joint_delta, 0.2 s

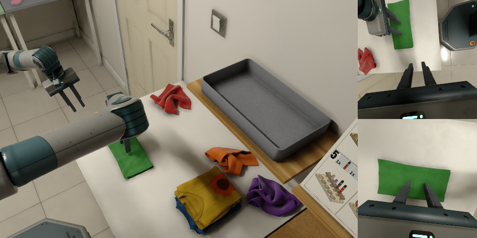R joints 89 1 -125 85 -88 55 -94, 568 51 38, 0 0 -100, 4 100 0, 46. L joints 38 48 -40 139 61 -107 158, 456 239 182, 21 -10 -97, -98 -1 -21, 29. Torso joints 779. Base. Camera 300 -798 1115, 37 58 -73, 84 -54 0

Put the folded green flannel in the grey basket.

R482496493485487490498500 L500500500500500501500500 B500500500
